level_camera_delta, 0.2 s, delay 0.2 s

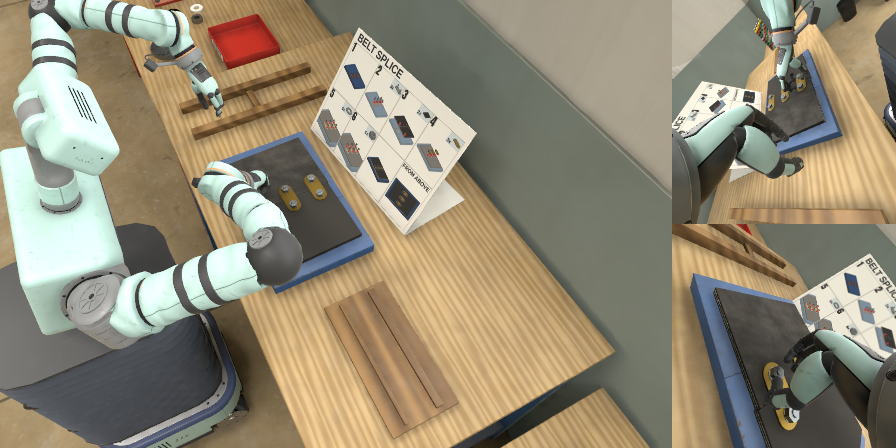R -183 980 725, 1 100 2, 54 -3 84, 15, tips 14 20 90, 14 59 91, 5 37 62. L -301 887 926, 1 100 0, -78 1 62, 17, tips 13 -19 104, 13 -60 105, 5 -37 62. Base. Camera 1887, 0 83 55, 100 0 0

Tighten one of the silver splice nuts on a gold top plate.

R499507498500500500501t500500500i500500500m501500500 L500500500500500500499t500500500i500500500m500500499
